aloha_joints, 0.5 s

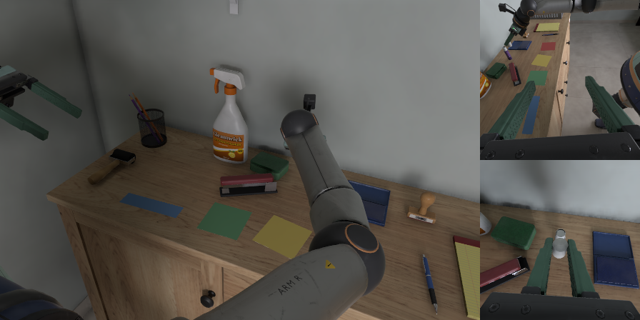R joints 79 26 -72 60 -131 55 37, 739 -200 121, 74 4 -68, 4 -100 -1, 22. L joints 43 63 -11 114 -56 79 -33, 386 183 284, 15 -87 -46, -98 -18 2, 80. Torso joints 329. Camera 2 -346 576, 77 34 -54, 42 -91 1
[0.759, 1.098, -0.194, 1.988, -0.975, 1.384, -0.575, 1.00, 1.379, 0.450, -1.259, 1.051, -2.288, 0.967, 0.639, 0.28, 0.329]

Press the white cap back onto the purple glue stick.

[0.759, 1.098, -0.194, 1.988, -0.975, 1.384, -0.575, 1.00, 1.419, 0.257, -1.235, 0.643, -2.195, 0.844, 0.420, 0.00, 0.329]
